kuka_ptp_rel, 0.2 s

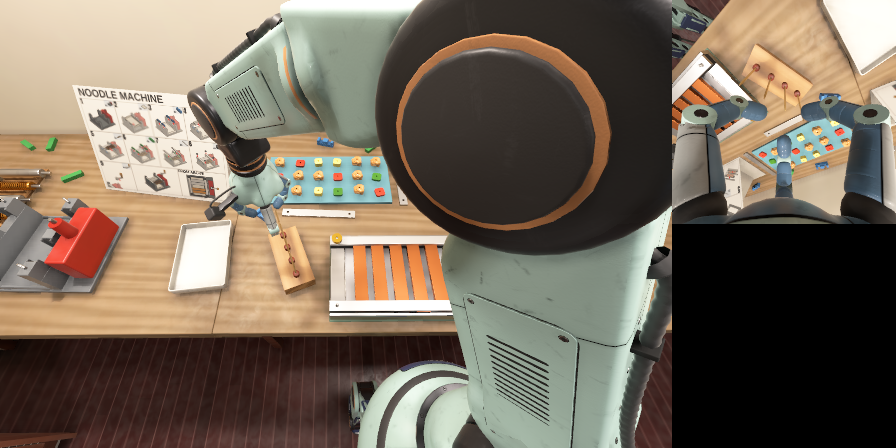R joints -45 23 97 -3 57 21, 361 349 219, 0 0 -100, 91 42 0, 42, tips 0 -29 133, 25 15 132, -25 15 133. Torso joints 321. Base. Head 0 57. Camera 38 208 696, 54 0 -84, 0 -100 0

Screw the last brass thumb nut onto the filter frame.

PTP_REL {A1 0.20, A2 -0.18, A3 0.19, A4 0.10, A5 -0.08, A6 -0.26}
GRIP(41.7)
SET_base({forward -1.0, left 10.4, turn_left 0.00})
